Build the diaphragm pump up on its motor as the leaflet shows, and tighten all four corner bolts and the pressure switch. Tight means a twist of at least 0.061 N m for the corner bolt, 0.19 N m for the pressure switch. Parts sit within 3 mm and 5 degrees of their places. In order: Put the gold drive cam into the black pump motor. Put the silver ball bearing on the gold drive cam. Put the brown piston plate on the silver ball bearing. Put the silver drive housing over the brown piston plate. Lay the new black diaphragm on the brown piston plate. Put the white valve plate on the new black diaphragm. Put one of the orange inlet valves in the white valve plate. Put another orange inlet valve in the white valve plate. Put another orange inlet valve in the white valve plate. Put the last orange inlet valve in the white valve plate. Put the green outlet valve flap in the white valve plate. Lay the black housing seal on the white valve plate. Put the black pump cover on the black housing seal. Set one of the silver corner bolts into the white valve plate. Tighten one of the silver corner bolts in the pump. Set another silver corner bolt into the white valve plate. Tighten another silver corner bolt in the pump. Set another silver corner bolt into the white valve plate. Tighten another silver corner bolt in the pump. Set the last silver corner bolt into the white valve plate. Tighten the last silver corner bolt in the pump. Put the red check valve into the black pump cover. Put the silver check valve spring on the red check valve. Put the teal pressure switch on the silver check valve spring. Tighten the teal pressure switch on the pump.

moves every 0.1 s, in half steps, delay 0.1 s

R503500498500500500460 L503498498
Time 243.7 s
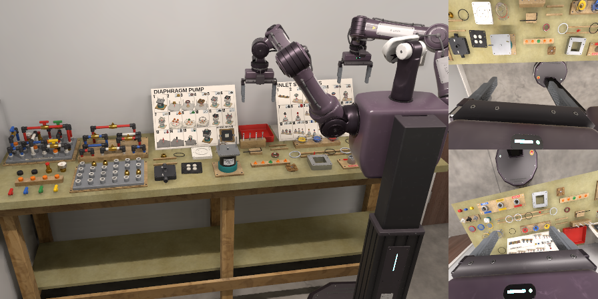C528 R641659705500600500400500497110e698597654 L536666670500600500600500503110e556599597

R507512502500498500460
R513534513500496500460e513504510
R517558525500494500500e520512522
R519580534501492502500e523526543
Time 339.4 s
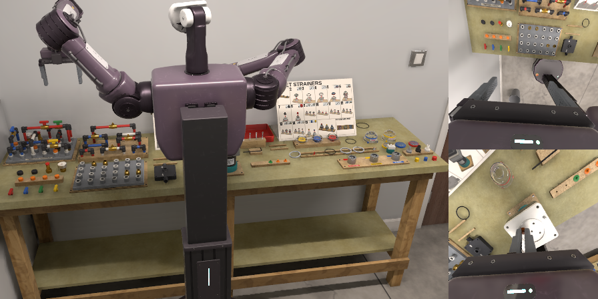C528 R502717688500600500593500464006e566616670 L354636638500600500599500515110e383569568

R503514498
R503512498
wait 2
R503506498
R503502498498500501514
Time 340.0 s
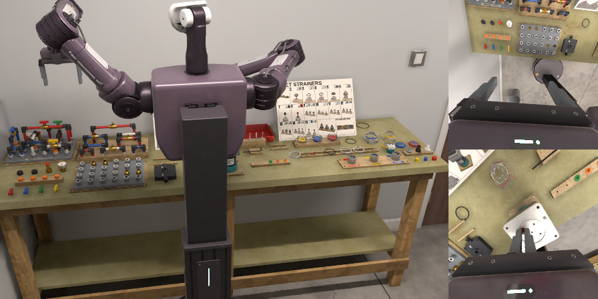C528 R502718688500600501593500464005e566617670 L354636638500600500599500515110e383569568

R503500498500500500507
R502500496500500500500
hold
hold
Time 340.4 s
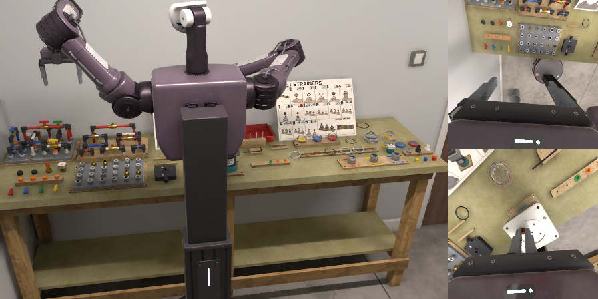C528 R502718688500600500593500464019e566617670 L354636638500600500599500515110e383569568

hold
R503496498
R504476499500502500500
R511458501500504500507
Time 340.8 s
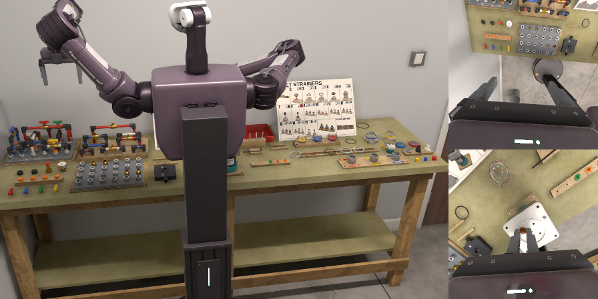C528 R502718688500600500593500463012e567616670 L354636638500600500599500515110e383569568

R537458504500516500500
R566468509500532500500
R592484514500542500500
R608500517500548500500e570510450
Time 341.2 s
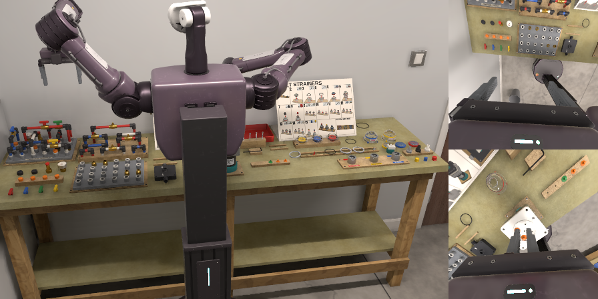C528 R512709690500600500585500448017e579615662 L354636638500600500599500515110e383569568

R610512517500550500500e566516448
R605520517500548500500e556520451
R601532515500546500500e545522454
R594544513500544500500
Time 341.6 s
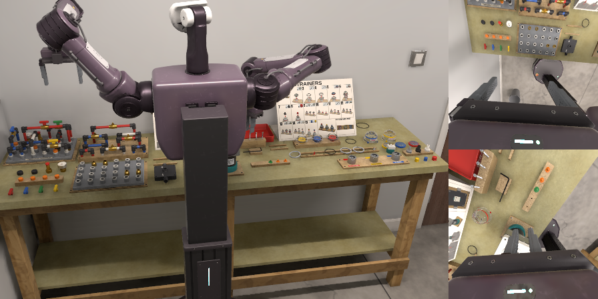C528 R536713694499600500560500420019e592619650 L355636638500600500599500515110e383569568

R585554512500542500500
R583562511500542497500
R583564511502540499500
R581568510502536499500
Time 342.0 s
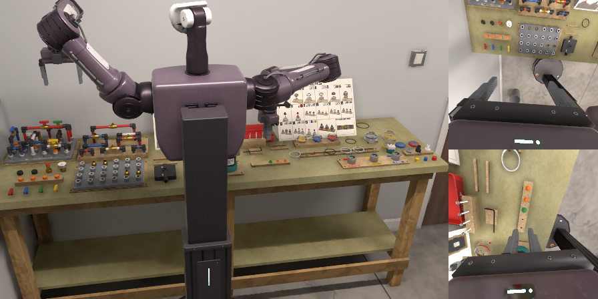C528 R555726696500600500531500405019e597625644 L354636638500600500599500515110e383569568

R556578507500526500500e501536502 Le498498504
R528584503500514500500e488540514
R508570501
R500548500
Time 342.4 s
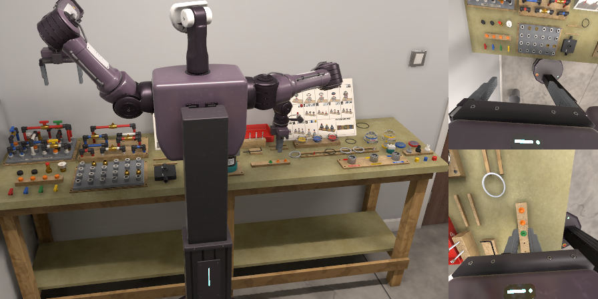C528 R566743698500600499515499401019e596632646 L355635638500600500599500515110e383569568

R496524498
hold
hold
hold
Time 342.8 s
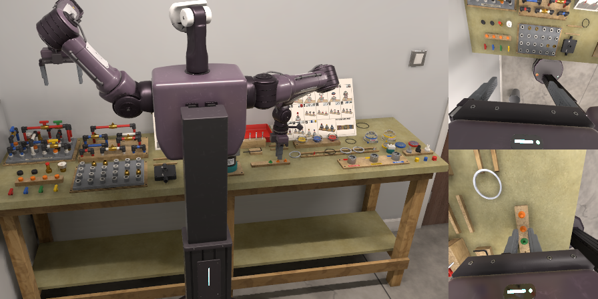C528 R566748698500600500515500401019e596634647 L354636638500600500599500515110e383569568

R499508498
R497516500
R499518498
R500514497
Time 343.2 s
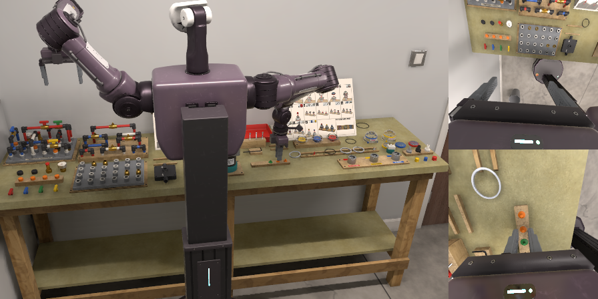C528 R565751698500600500515500401019e595635648 L354636638500600500599500515110e383569568

hold
R499500496500500500480
hold
hold
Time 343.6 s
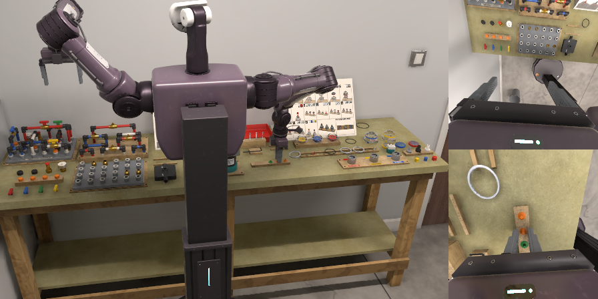C528 R565752698500600500515500401019e594635648 L354636638500600500599500515110e383569568

hold
hold
hold
R502496499
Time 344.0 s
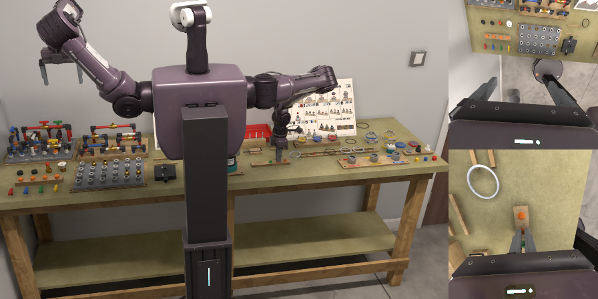C528 R565752698500600499515499401006e594635648 L354636638500600500599500515110e383569568

R502476499
R499450498
R493424495502498499500
R485408491500494500500
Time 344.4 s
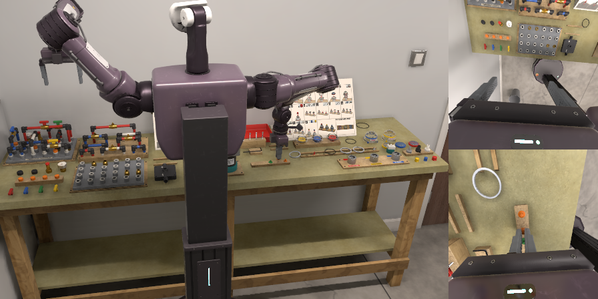C528 R565745698500600500515500401006e597632644 L355636638500600500599500515110e383569568

R468404492500488500500
R450410491500480500500
R436418490499474498500e490474516
R425424488499470498500e483472526
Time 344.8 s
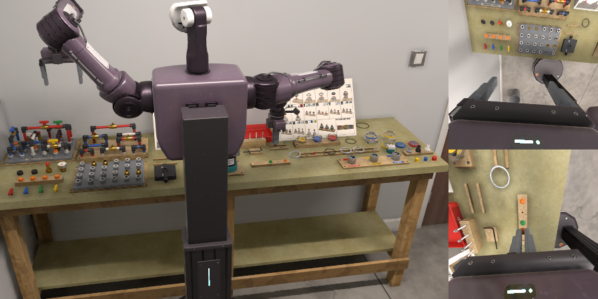C528 R557724696500600501527501404006e598627643 L355636638500600500599500515110e383569568

R419432485498468501500e476472531
R415438483498466501500e470468539
R411452484500464500500e460458547
R404468481500460500500e444450555
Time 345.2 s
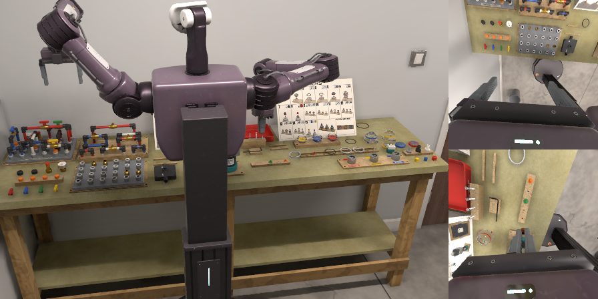C528 R538710694500600500550500413006e592619651 L354635638500600500599500515110e383569568

R400482482500458500500e433460558
R398494484500460500500e429476558
R411510484498466501500e434492552
R431522483500472503500
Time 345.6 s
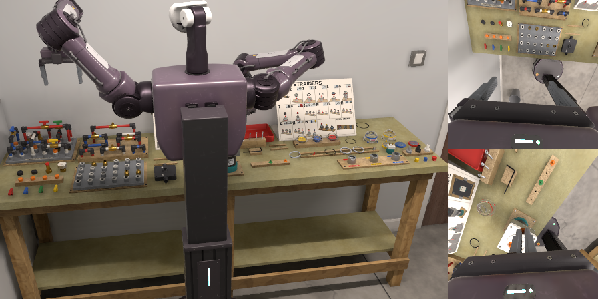C528 R516707690501600500574500433006e577613663 L354636638500600500599500515110e383569568

R463532488501484502500
R491536495
R503522498
hold
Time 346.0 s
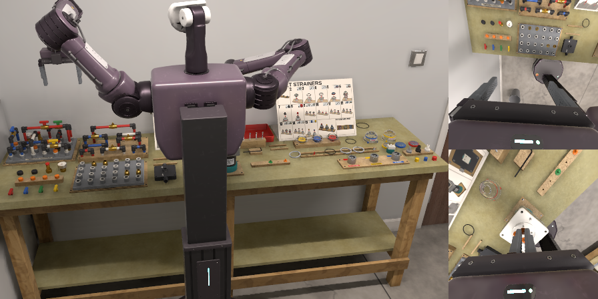C528 R509714689500600500580500440006e573616667 L354636638500600500599500515110e383569567

hold
hold
R502500499
R502504499
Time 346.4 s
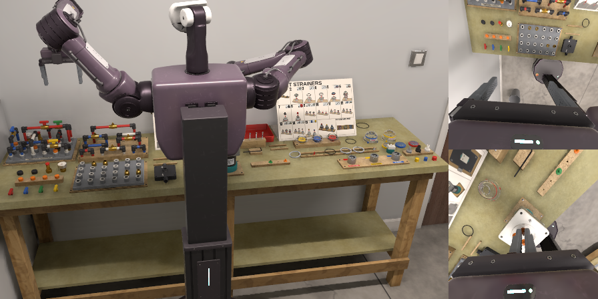C528 R509714689500600500580500440006e573616666 L354636638500600500599500515110e383569568

R500506497
R500508497
R502508499
R503508500
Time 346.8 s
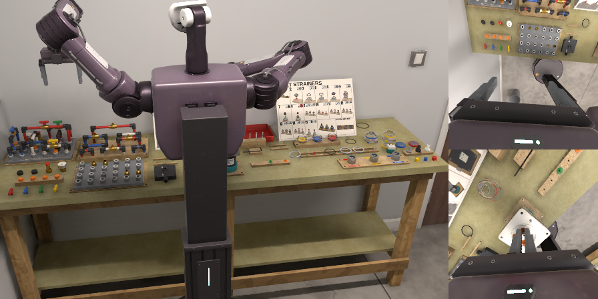C528 R509716689500600500580500440006e573617667 L354636638500600500599500515110e383569568

R502508499
R502512499
R502516499
R502520499
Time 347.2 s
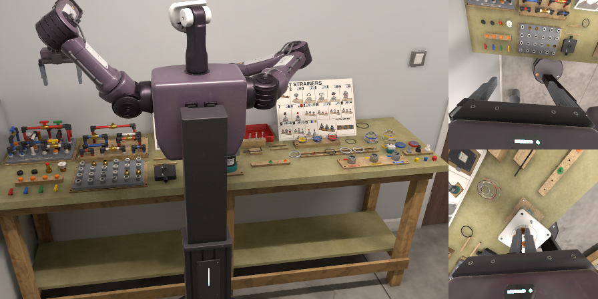C528 R508717689500600501580500440006e572617667 L354636637500600500599500515110e383569568

R503522498
R503500500
hold
hold
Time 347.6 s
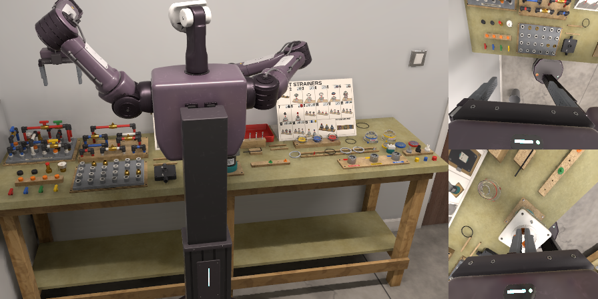C528 R508716690500600501580500440005e572617667 L354636638500600500599500515110e383569568

hold
hold
hold
R503500495
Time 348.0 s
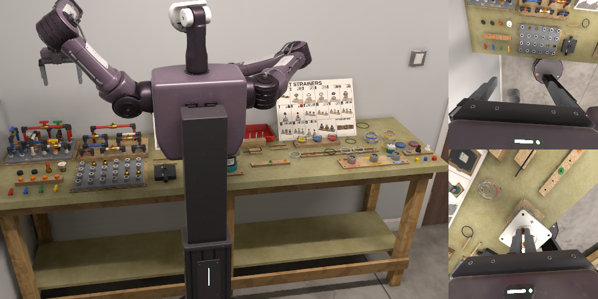C528 R508717690500600501580501440005e572617667 L354636638500600500599500515110e383569568

R503498495
R503496495
R502496496
R503496495
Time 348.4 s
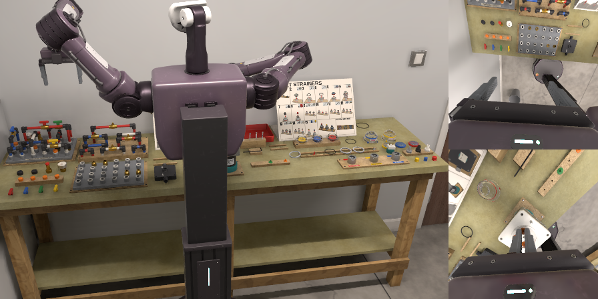C528 R509716689500600500580500440006e573617667 L354636638500600500599500515110e383569568

hold
R503500498
R502506499
R502510499
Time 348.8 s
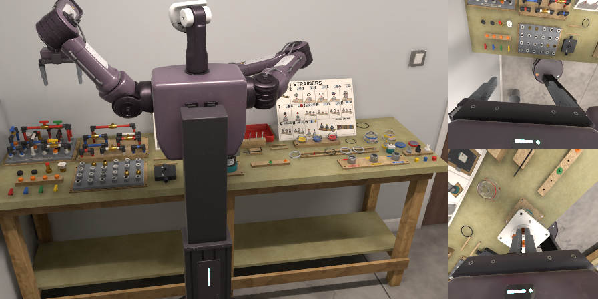C528 R509716689500600500580500440006e573618667 L354636638500600500599500515110e383569568

R502510499
R503514498
R503518500
R503522500
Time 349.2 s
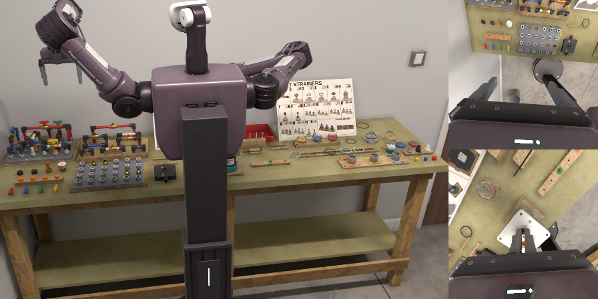C528 R509717689500600501580500440006e573618667 L354636637500600500599500515110e383569568

R503500500
hold
hold
hold
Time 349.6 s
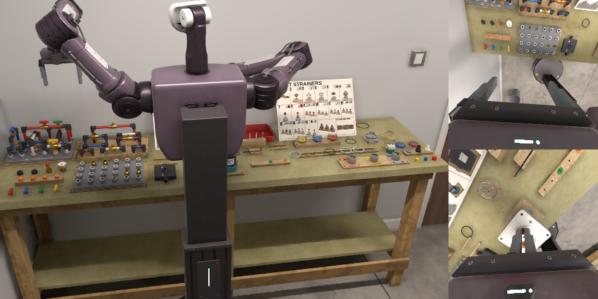C528 R509717689500600500580500440006e573618667 L354636639500600500599500515110e383569568

hold
hold
hold
R503488495
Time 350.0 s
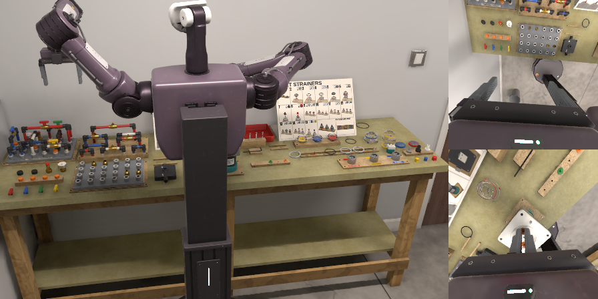C528 R509717689500600501580501440005e573618667 L354636638500600500599500515110e383569568

R503478495
R502482496
hold
hold
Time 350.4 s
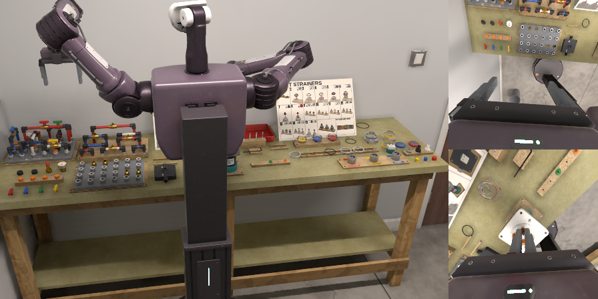C528 R509714689500600500580500440005e574617666 L354636638500600500599500515110e383569568

hold
hold
hold
R502502499
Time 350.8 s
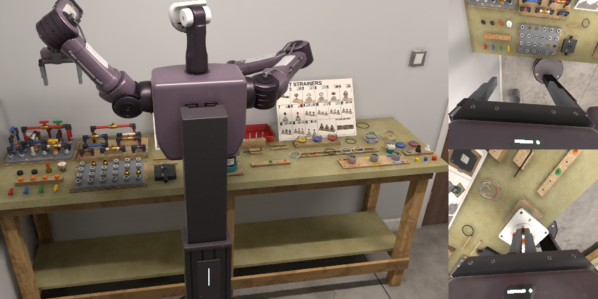C528 R509714689500600500580500440005e574617666 L354636638500600500599500515110e383569568

R503504500
R503508500
R502510499
R502510499
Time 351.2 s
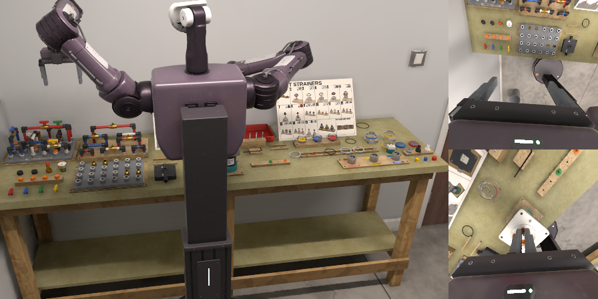C528 R509715689500600500580500440005e573617667 L354636638500600500599500515110e383569568

R502510499
R502510496
R502510496
R502512496
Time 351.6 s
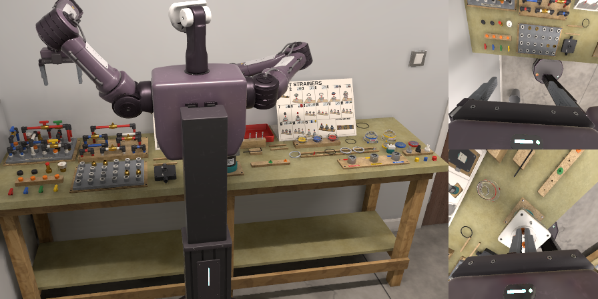C528 R509717689500600501580500440005e573618667 L354636638500600500599500515110e383569568

R503514498
R503514498
hold
hold
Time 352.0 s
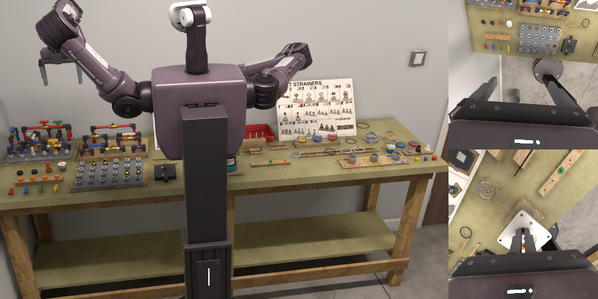C528 R509718689500600501580500440005e573619667 L354636638500600500599500515110e383569568

R503506498
R503502498498498501514
R503502498500500500507
R503502498500500500500
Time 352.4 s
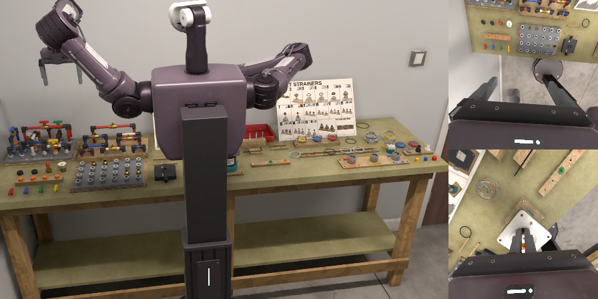C528 R509718689500600500580500440010e573619667 L354636638500600500599500515110e383569568

hold
R500498497500500500500
R500498497
R502494499
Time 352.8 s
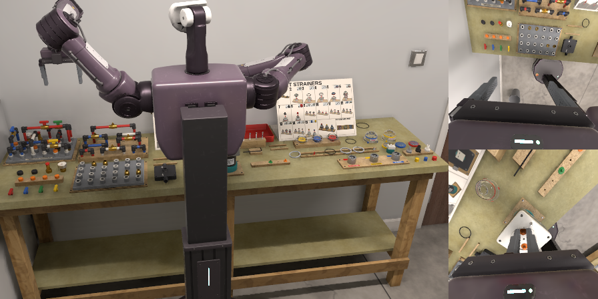C528 R509718689500600500580500441012e573619667 L354636638500600500599500515110e383569568

R504478499
R510460500500504500507
R538458503500518500500
R569466510500532500500e552490462
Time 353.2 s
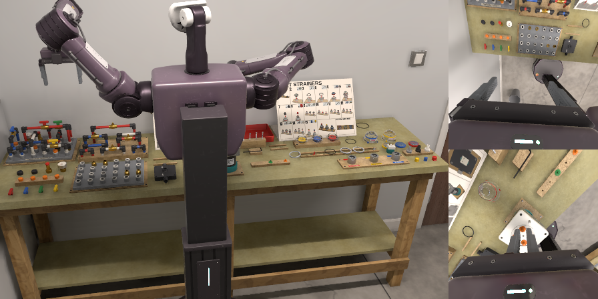C528 R513712690500600500577500436015e577617664 L354636638500600500599500515110e383569568

R593482511500542500500e563498451
R607496513500546500500e564508445
R611508515500548500500
R608520517500548500500
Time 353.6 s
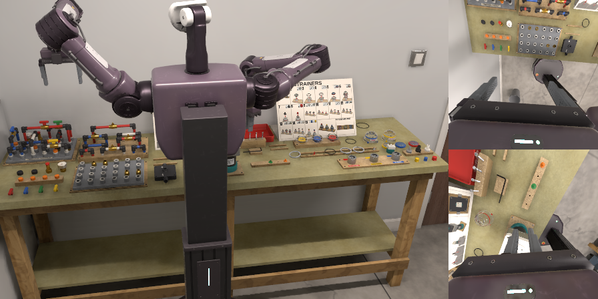C528 R534710693500600500551500414019e591618651 L354636638500600500599500515110e383569567

R604536515499548498500
R598546515500546500500
R590556514502542499500
R587564513502540499500
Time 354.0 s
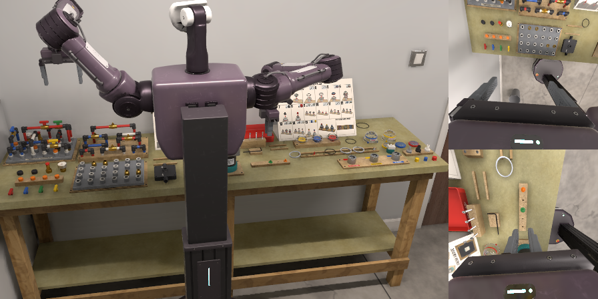C528 R556720696500600500518500402019e599624642 L354636638500600500599500515110e383569568

R585566512500538500500
R578566512500536500500
R556576509502526499500
R531584506502514499500
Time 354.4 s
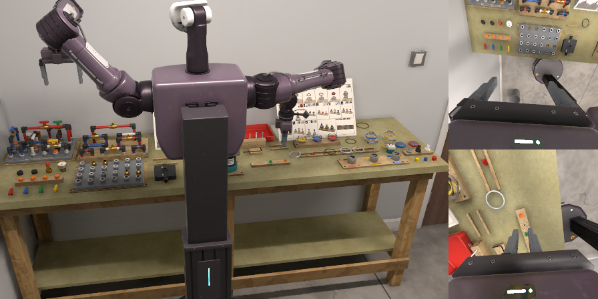C528 R573736699500600499492499400019e599629641 L355636638500600500599500515110e383569568

R511572501502506499500
R500550497
R498524497
hold
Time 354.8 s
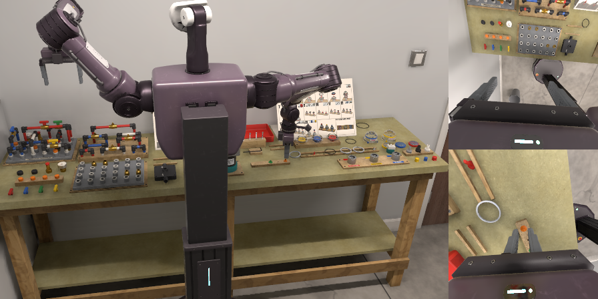C528 R574749699500600500489500401019e597633645 L354636638500600500599500515110e383569568

hold
R499498498
hold
hold
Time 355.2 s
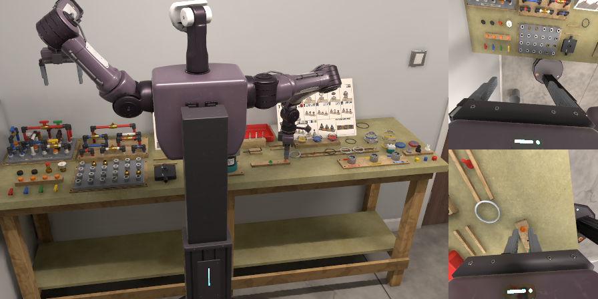C528 R574749699500600500489500401019e597633645 L355636638500600500599500515110e383569568

R499508498
R498516497
R498516497
R500512497
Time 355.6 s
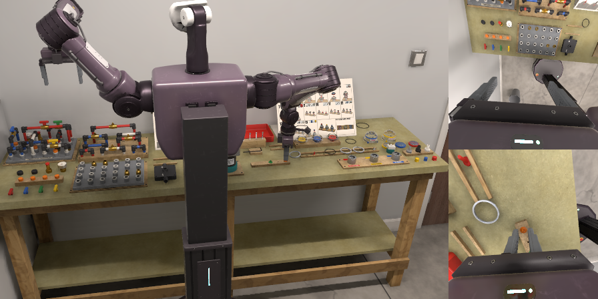C528 R574751699500600500489500401019e596634646 L354636638500600500599500515110e383569568

R500506497
R499500498500500500480
hold
hold
hold
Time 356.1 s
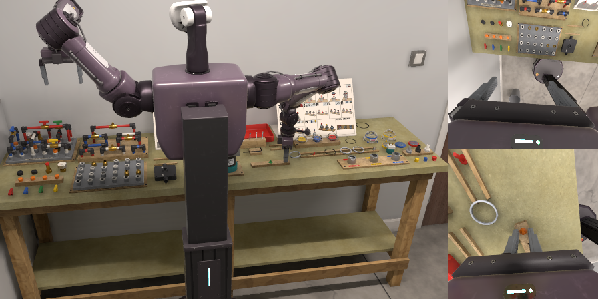C528 R574752699500600500489500401019e596635646 L355636638500600500599500515110e383569568

hold
hold
R500496497
R500476497
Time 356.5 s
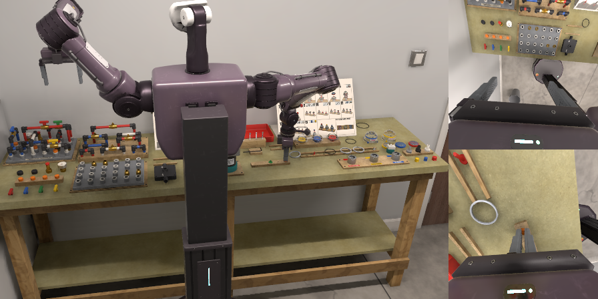C528 R574752699500600500489500401005e596634646 L355636638500600500599500515110e383569568

R499452496
R494428492500498500500
R485414491500492500500
R467412490500484500500
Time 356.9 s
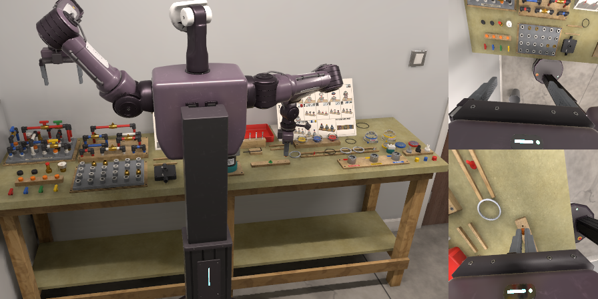C528 R573740699500600501490501400005e600630640 L355636638500600500599500515110e383569568

R448418485498478501500
R434426481497470500500e495478507
R427436479499464498500e491476515
R421440478500462500500
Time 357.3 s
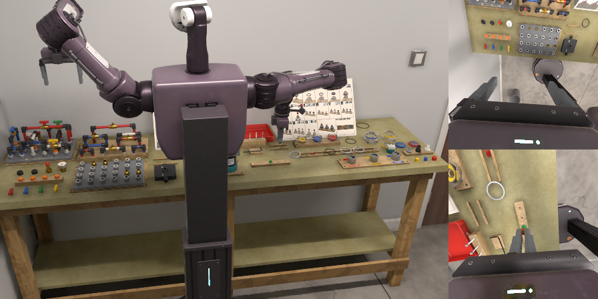C528 R561723696500600500510500401005e600626640 L355636638500600500599500515110e383569568

R419444477498462501500
R417448476498460501500
R412454475500458500500e469470542
R409466472500458500500e457460549
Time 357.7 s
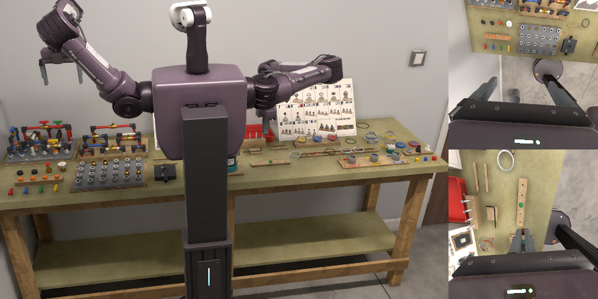C528 R543711691500600500540500408005e595621646 L354636638500600500599500515110e383569568

R405476470500456500500e448464554
R404486471500454500500e441472557
R402494473498456501500e433466558
R417510476500462503500e434474549
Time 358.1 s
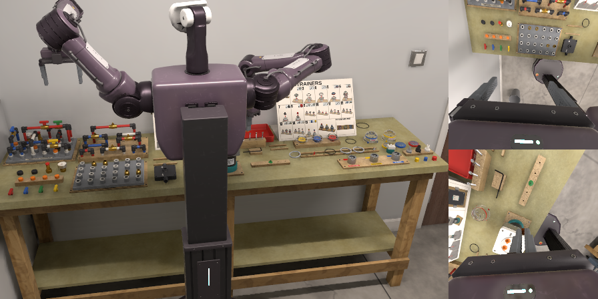C528 R521707686501600500568500427005e583613659 L354636638500600500599500515110e383569568

R441524480501470502500
R469534486500484500500
R492534493
R502522496500500503500
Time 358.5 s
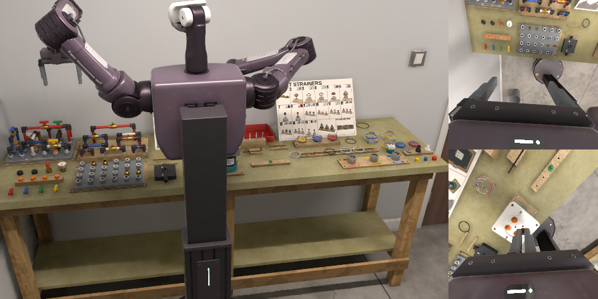C528 R510712682501600500580499441005e575614665 L354636638500600500599500515110e383569567

hold
R503500498
hold
R502500499
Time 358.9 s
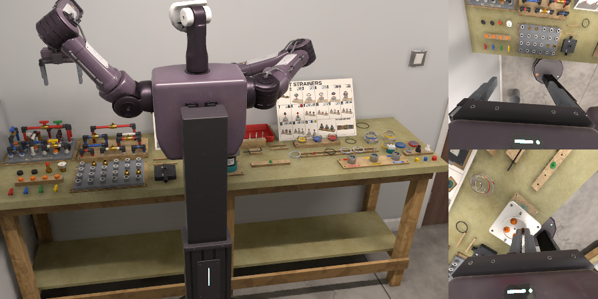C528 R510714682500600500580500440005e575614665 L354636638500600500599500515110e383569567

R503504500
R503506500
R502508499
R502510499
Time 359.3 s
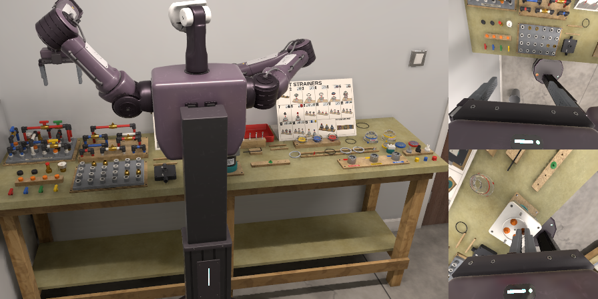C528 R510715682500600500580500440005e575615665 L354636638500600500599500515110e383569568

R502508499
R503508498
R503510498
R503512498
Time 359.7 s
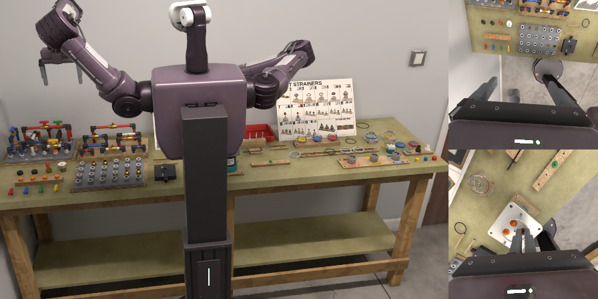C528 R510717682500600500580500441005e575616665 L354636638500600500599500515110e383569568

R503514498
R502514496
hold
hold
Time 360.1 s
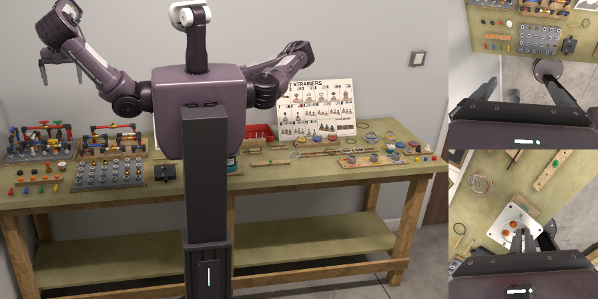C528 R510718682500600501580500440005e575617666 L354636638500600500599500515110e383569568

R503506498
R503502498500500500514
R503500498500500500507
hold
